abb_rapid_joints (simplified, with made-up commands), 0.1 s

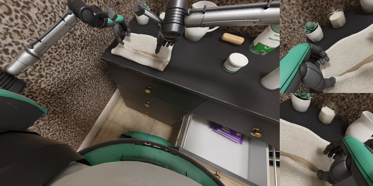R joints 107 22 -105 104 53 -72 109, 537 37 913, 8 20 -98, 97 -22 4, 42, tips 15 18 124, 21 75 125, 4 75 125, -13 76 122, -27 78 109. L joints 44 56 -34 107 58 -57 26, 576 215 903, 10 -23 -97, -97 21 -15, 42, tips 15 -18 124, 21 -75 125, 4 -75 125, -12 -75 121, -28 -77 109. Torso joints 221. Base. Head 14 55. Camera 132 17 1250, 43 14 -89, 24 -97 -4
T_ROB_R: MoveAbsJ [107.2,21.7,-105.5,103.8,52.5,-71.9,109.2], v10, fine, tool0;
T_ROB_R: g_MoveTo 42.3;
T_ROB_R: Set_thumb [15.4,17.9,124.3];
T_ROB_R: Set_index [21.0,75.1,125.4];
T_ROB_R: Set_middle [4.0,75.3,125.2];
T_ROB_R: Set_ring [-12.7,76.5,121.6];
T_ROB_R: Set_little [-27.3,78.3,109.3];
T_ROB_L: MoveAbsJ [44.3,55.7,-33.8,106.9,57.8,-57.4,25.8], v10, fine, tool0;
T_ROB_L: g_MoveTo 42.1;
T_ROB_L: Set_thumb [15.2,-17.9,124.3];
T_ROB_L: Set_index [21.2,-75.0,125.2];
T_ROB_L: Set_middle [4.0,-75.2,125.4];
T_ROB_L: Set_ring [-12.2,-75.2,121.5];
T_ROB_L: Set_little [-27.7,-77.4,109.1];
Set_torso [221.3];
Set_base [0.0,0.0,0.0];
Set_head [13.9,55.1];

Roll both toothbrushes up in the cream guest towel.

T_ROB_R: MoveAbsJ [106.9,21.9,-105.0,101.7,53.7,-70.7,107.0], v100, fine, tool0;
T_ROB_R: g_MoveTo 42.0;
T_ROB_R: Set_thumb [14.6,17.8,124.3];
T_ROB_R: Set_index [21.0,75.2,125.3];
T_ROB_R: Set_middle [4.0,75.1,125.2];
T_ROB_R: Set_ring [-12.7,75.6,121.6];
T_ROB_R: Set_little [-27.2,78.3,109.4];
T_ROB_L: MoveAbsJ [47.3,53.3,-34.7,103.9,58.5,-60.1,24.5], v150, fine, tool0;
T_ROB_L: g_MoveTo 41.4;
T_ROB_L: Set_thumb [15.2,-18.8,124.3];
T_ROB_L: Set_index [21.3,-74.9,125.2];
T_ROB_L: Set_middle [3.9,-75.1,125.5];
T_ROB_L: Set_ring [-12.2,-75.3,121.5];
T_ROB_L: Set_little [-27.7,-77.5,109.1];
Set_head [13.8,54.9];
